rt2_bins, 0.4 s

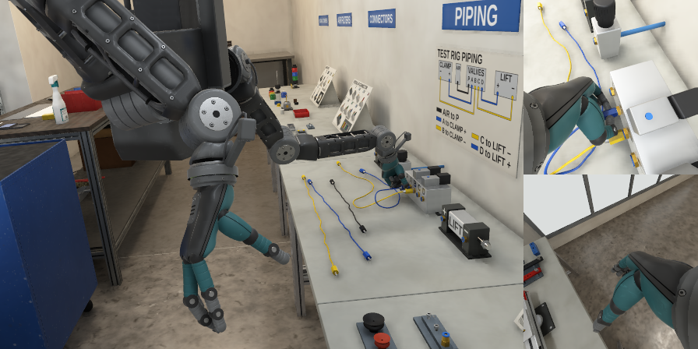R 320 -525 1131, 56 3 -83, -54 -74 -39, 96, tips 15 -12 123, 21 106 124, 4 106 125, -13 107 122. L 516 619 834, 51 -28 -82, 30 -83 47, 2, tips 16 -34 105, 18 -58 108, 6 -45 63, -10 -44 55. Base. Camera 501 -1008 1447, -29 91 -31, 96 27 -9

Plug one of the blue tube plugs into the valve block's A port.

0 128 128 128 128 128 128 0 128 128 128 128 128 128 128 128 128 128 128 128 127 129 126 128 129 129 255 128 128 128 128 128 128 128 128 128 128 128 128 128 128 128
